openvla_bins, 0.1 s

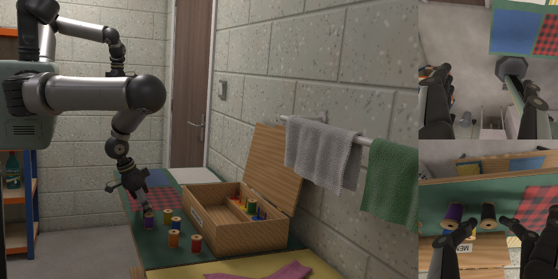R -214 230 1232, 35 88 33, -33 -21 92, 40, tips 0 -30 145, 23 102 129, 0 28 146, -23 103 129. L -437 -184 1708, -6 98 20, 33 21 -92, 126, tips 0 76 145, 23 -74 147, 0 -74 147, -23 -74 147. Base. Camera 527, 6 -98 -20

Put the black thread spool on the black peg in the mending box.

128 128 128 128 128 128 63 128 129 128 128 128 128 128 126 128 128 128 128 128 128 128 128 128 128 255 128 128 128 128 128 128 128 128 128 128 128 128 128 128 128
